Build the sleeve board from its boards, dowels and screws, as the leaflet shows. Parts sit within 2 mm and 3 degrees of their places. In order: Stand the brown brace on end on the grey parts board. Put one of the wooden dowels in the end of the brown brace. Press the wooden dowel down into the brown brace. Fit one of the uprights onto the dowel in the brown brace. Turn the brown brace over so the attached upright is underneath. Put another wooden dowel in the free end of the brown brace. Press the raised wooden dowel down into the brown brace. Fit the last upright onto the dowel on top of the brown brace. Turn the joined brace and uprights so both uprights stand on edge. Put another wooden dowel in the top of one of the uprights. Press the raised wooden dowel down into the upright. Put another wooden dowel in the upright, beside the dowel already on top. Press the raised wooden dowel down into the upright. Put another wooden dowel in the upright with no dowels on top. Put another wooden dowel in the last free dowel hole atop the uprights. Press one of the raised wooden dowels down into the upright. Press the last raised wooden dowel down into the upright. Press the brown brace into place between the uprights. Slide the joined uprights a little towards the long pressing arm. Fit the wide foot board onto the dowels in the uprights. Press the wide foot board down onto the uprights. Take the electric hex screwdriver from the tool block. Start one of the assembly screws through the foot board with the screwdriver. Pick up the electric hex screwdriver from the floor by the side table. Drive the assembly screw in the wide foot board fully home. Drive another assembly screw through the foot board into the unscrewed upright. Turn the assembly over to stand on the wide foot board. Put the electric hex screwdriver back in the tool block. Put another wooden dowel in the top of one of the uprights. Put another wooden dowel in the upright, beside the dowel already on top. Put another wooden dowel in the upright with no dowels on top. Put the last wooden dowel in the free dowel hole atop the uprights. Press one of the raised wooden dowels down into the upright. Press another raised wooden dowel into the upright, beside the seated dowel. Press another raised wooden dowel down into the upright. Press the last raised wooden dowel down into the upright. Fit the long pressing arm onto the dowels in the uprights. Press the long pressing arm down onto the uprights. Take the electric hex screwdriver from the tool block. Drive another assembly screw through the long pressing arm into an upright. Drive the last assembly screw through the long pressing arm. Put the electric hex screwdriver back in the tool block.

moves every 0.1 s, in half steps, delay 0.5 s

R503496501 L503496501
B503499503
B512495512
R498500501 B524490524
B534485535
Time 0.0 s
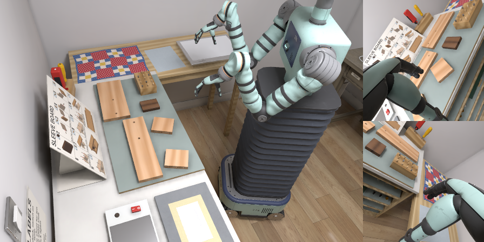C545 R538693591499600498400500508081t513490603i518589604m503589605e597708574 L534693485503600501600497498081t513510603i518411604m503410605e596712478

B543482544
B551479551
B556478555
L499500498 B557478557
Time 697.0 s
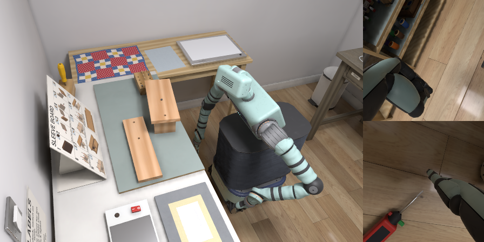C545 R533942611429568518565573481025t546587563i522621581m504629586e559823616 L603884453532595500595468499000t518463568i515461604m505463562e672793439

B541471499
B545468498
B544468498
B540472498
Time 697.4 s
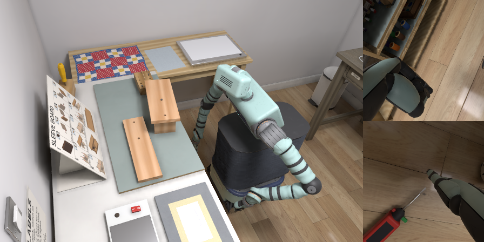C545 R527941613429568518565574481025t546587563i522621581m504629586e552823617 L597884454532595501595468499000t518463568i515461604m505463562e665793440

B533477499
R502494499 B522484499
B510493500
hold
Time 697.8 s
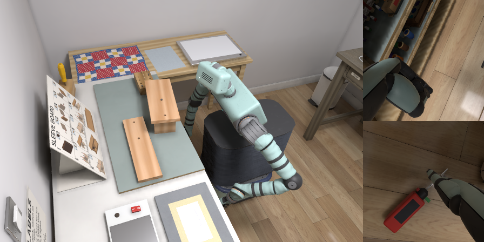C545 R504942619429568519565573480025t546587563i522621581m504629586e530823624 L573884460533595500594467498000t518463568i515461604m505463562e642793446

hold
hold
hold
hold
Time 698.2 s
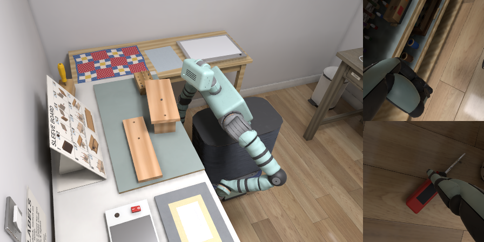C545 R492942623429568519565573480025t546587563i522621581m504629586e518823628 L561884464533595500595467498000t518463568i515461604m505463562e630793449

hold
R500500500
R500502500
R500502500
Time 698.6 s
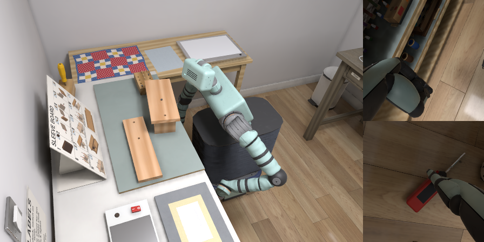C545 R492942623429568519565573480025t546587563i522621581m504629586e518823627 L561884464533595500595467498000t518463568i515461604m505463562e630793449

R502502499
R502504499
R501504502
R501502502
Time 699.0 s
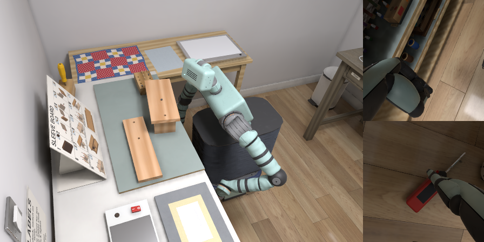C545 R492943622429568519565573480025t546587563i522621581m504629586e519824626 L561884464532595500595468498000t518463568i515461604m505463562e630793449

R502502499
R502502499m499501499
hold
Rm499501498
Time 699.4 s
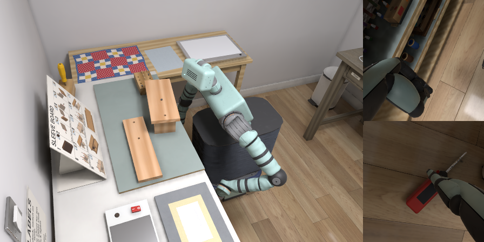C545 R492944623429568519565573480025t546587563i522621581m504629586e519825623 L561884464532595500595468498000t518463568i515461604m505463562e630793449

Rm500504495
Rm500504495
Rm501504496
Rm501503496
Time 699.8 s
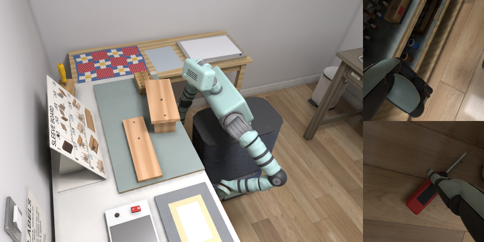C545 R493944623430569518566572480024t546587563i522621581m503627588e519825621 L561884463532595500595468498000t518463568i515461604m505463562e630793449

hold
hold
R496498498m501505494
Rm501504495
R496496498
